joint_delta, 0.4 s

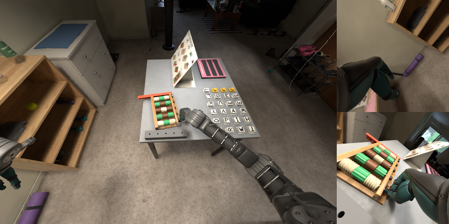R joints 14 34 -26 113 13 -80 44, 528 -238 38, 0 0 -100, 99 -16 0, 0, tips 15 48 122, 24 49 124, 5 49 123, -10 43 56. L joints 105 73 -116 103 57 -110 89, 427 545 185, -47 16 -87, -28 -96 -2, 21, tips 15 -21 124, 15 -72 125, 7 -44 74, -10 -41 66. Torso joints 374. Base. Head -20 57. Camera 225 -24 695, 51 -19 -84, -35 -94 0

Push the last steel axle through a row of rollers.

R505492494496495497502501t501505498i499497499m500498499r500499501 L500500500499500500499499t500500500i500500500m500500500r500500500 B500500500 E500500
